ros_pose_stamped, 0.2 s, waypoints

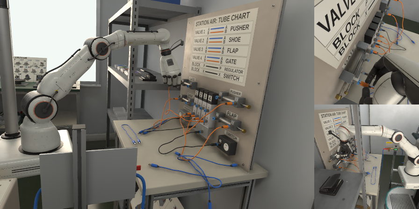R 805 139 1113, 40 40 -83, -13 -87 -48, 0, tips 24 51 155, 25 82 157, 9 62 105, -14 57 94, -30 55 84. Base. Camera 74 -988 1311, 46 85 -24, 88 -46 8
pose: {position: {x: 0.8048, y: 0.1395, z: 1.1131}, orientation: {x: -0.949, y: 0.111, z: -0.184, w: 0.230}}
gripper: {position: 0.0000}
thumb: {thumb_x: 0.0244, thumb_y: 0.0514, thumb_z: 0.1548}
index: {index_x: 0.0255, index_y: 0.0822, index_z: 0.1570}
middle: {middle_x: 0.0091, middle_y: 0.0617, middle_z: 0.1050}
ring: {ring_x: -0.0139, ring_y: 0.0570, ring_z: 0.0940}
little: {little_x: -0.0300, little_y: 0.0551, little_z: 0.0845}
base: {forward: 0.0000, left: 0.0000, turn_left: 0.000}

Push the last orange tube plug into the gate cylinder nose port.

pose: {position: {x: 0.8050, y: 0.1397, z: 1.1129}, orientation: {x: -0.949, y: 0.111, z: -0.184, w: 0.230}}
gripper: {position: 0.0005}
thumb: {thumb_x: 0.0255, thumb_y: 0.0586, thumb_z: 0.1507}
index: {index_x: 0.0275, index_y: 0.0741, index_z: 0.1525}
middle: {middle_x: 0.0091, middle_y: 0.0607, middle_z: 0.1001}
ring: {ring_x: -0.0139, ring_y: 0.0571, ring_z: 0.0906}
little: {little_x: -0.0290, little_y: 0.0557, little_z: 0.0803}
base: {forward: 0.0002, left: 0.0000, turn_left: 0.000}
